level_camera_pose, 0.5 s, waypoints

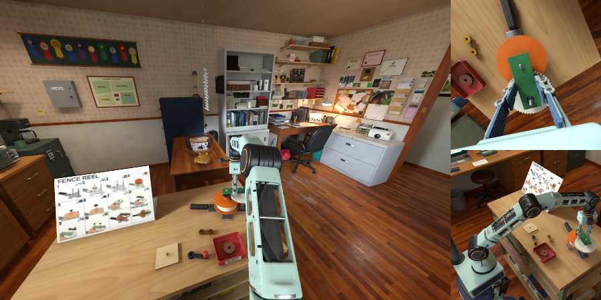R 53 530 699, 1 100 0, 2 0 100, 47. Camera 682, 0 39 92, 100 0 0
R513633425501600500502500600047

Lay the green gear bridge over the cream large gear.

R513633425500600500502500600034
